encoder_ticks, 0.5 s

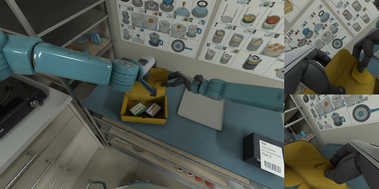R joints 69 45 -99 85 38 5 113, 549 -99 154, 0 91 -42, 99 -4 -9, 1, tips 14 38 124, 21 53 124, 4 54 124. L joints 95 19 -110 107 21 -59 95, 521 -30 230, 34 -15 -93, -85 37 -37, 59, tips 15 -10 125, 21 -85 125, 4 -83 125. Torso joints 391. Base. Head 0 52. Camera 117 0 620, 62 0 -79, 0 -100 0
2832,2560,922,3019,2475,2108,3329,1,14,38,124,21,53,124,4,54,124,3131,2264,795,3268,2288,1372,3129,59,15,-10,125,21,-85,125,4,-83,125,391,0,0,2048,2048,2640

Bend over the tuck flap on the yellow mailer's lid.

2830,2557,921,3013,2475,2110,3329,0,17,62,113,20,41,119,5,45,119,3108,2268,784,3305,2304,1344,3130,58,15,-10,124,21,-82,125,4,-83,125,392,0,0,2048,2050,2640
